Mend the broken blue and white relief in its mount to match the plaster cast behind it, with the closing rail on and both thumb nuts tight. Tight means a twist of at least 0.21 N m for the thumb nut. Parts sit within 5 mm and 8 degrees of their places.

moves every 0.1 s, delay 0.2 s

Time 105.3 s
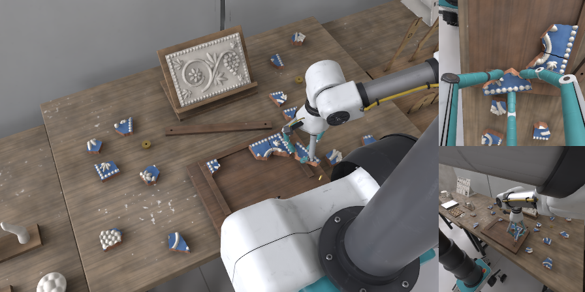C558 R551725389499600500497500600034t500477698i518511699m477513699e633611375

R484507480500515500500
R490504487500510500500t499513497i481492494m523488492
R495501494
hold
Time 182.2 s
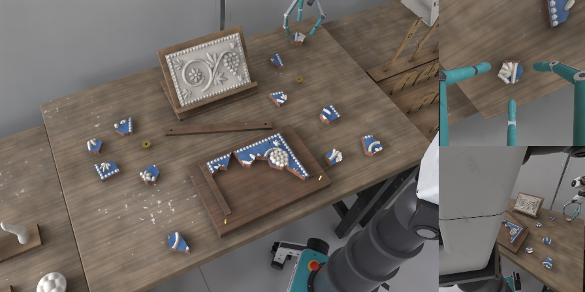C558 R567732531500600499415501553082t500452700i541524700m459524699e616608469

R502517497500500500500t500501500i499499500m501499500
R501519498t500506499i493496499m507496499
R501519497t500502500i498499500m502499500
R501518497t500506499i493496499m507496499
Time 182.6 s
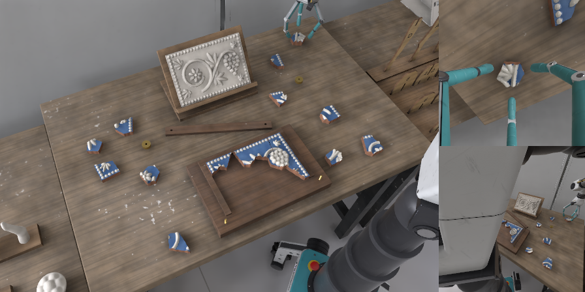C558 R567737531500600500416500554074t500457700i538521700m462521699e615610469

R502513497t500498500i502501500m498501500
R501508497
hold
hold
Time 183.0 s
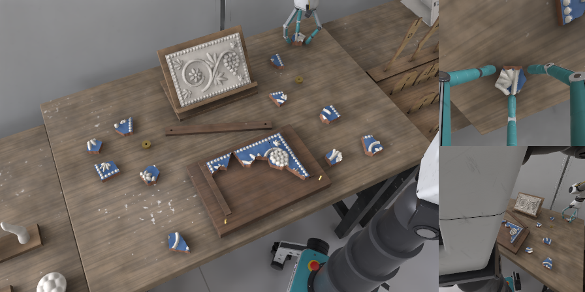C558 R567743531500600499416500554065t500460699i534519699m467519699e610614468

hold
Rt500502501i498499501m502499501
Rt500504501i496498501m504498501
Rt500505500i496498500
Rt500506500i495498500m505497500
Rt500506500i495497500m505497500
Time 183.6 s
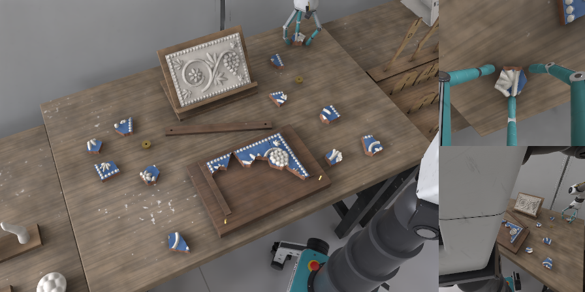C558 R567744531500600500416500554066t500461700i534519700m466519700e610615468

Rt500505500m505497500
Rt500506500i495497500m505497500
Rt500506500i495497500m505497500
Rt500505500i495497500m505497500
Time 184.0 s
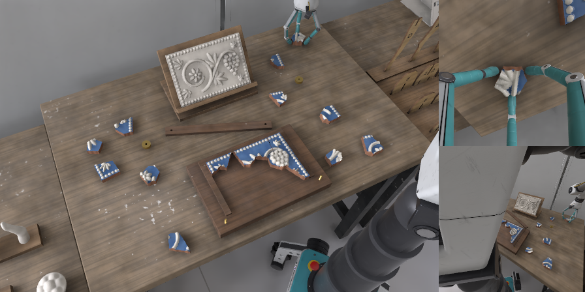C558 R567744531500600500416500554052t500468700i528516700m472516700e610615468

Rt500503499i496498499m505497499
Rt500509497i488493496m513493496
Rt500516495i480489493m521488493
Rt500517495i478487493m522487492
hold
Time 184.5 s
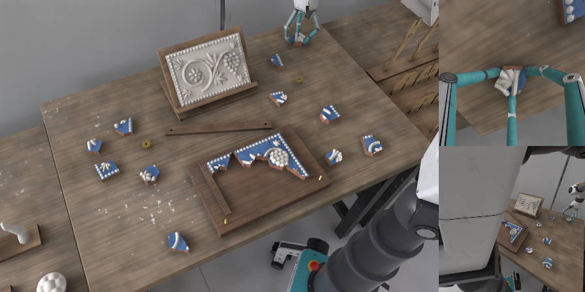C558 R567744531500600500416500554045t500472699i526515700m475515700e610615468

Ri479487493
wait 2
R501492497
R500485496
R499470491500496500500
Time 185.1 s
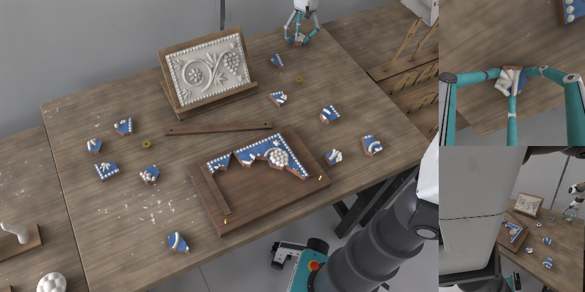C558 R567744531500600500416500554043t500473699i525515699m476514699e610615468

R498458484500492500500
R498455474500486500500
R498462467500483500500
R498476461500480500500
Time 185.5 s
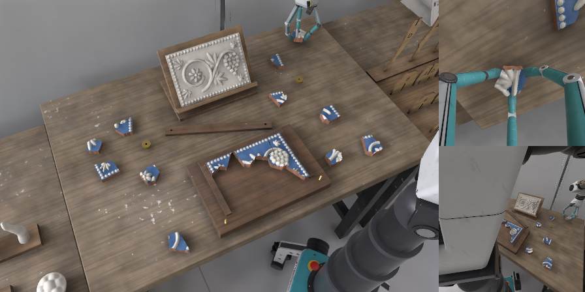C558 R566737529500600500414500550043t500473699i525515699m476514699e616610469

R499488459499479500500
R499494458499478500500
R499496458499477500500
R499496457500477500500
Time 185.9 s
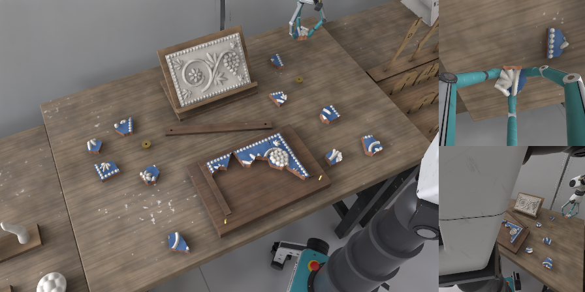C558 R566727518500600500405500530043t500473699i525515699m476515699e629603469

R500496457500477500500
R500496457500477500500
R500496458499477500500
R500496458499478500500
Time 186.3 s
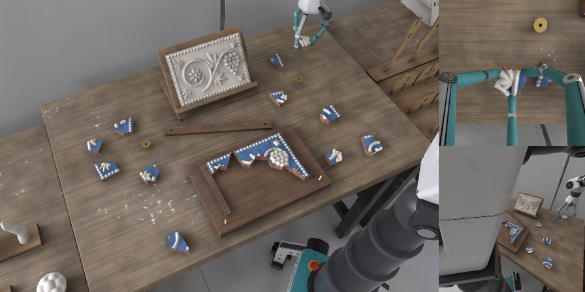C558 R566726503500600500400500503043t500473699i525515699m476515699e635602467

R501496458499478500500
R501496458500478500500
R501495458500477500500
R501496459500477500500
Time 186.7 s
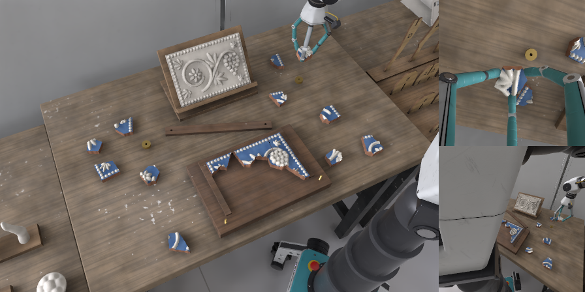C558 R566725489500600500403500476043t500473699i525515699m476515699e640601466

R501497459499477500500
R501497459499477500500
R501497458499478500500
R500497457500478500500
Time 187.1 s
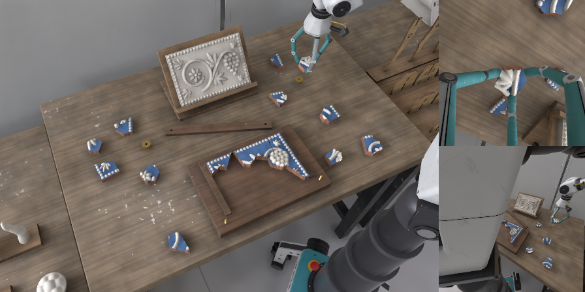C558 R566724475500600500413500450043t500473699i525515699m476515699e643600465

R497498457500478500500
R490498457500477500500
R484498458499477500500
R479499457499477500500e477506506
